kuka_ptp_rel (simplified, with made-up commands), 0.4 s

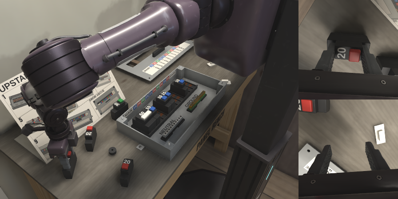R joints 95 75 -122 98 -64 -2 -129, 409 -423 938, 0 1 -100, -88 48 0, 59. L joints 88 94 -126 102 -52 -7 -38, 292 493 879, 0 0 -100, 72 -69 0, 43. Torso joints 850. Base. Camera -269 659 1572, 55 -52 -65, -69 -72 -1

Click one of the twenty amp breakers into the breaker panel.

R: PTP_REL {A1 -3.15, A2 -2.35, A3 0.92, A4 -17.60, A5 1.64, A6 7.52, A7 -4.01}
R: GRIP(58.9)
L: PTP_REL {A1 0.00, A2 0.07, A3 0.00, A4 0.03, A5 0.02, A6 -0.01, A7 -0.06}
L: GRIP(33.6)
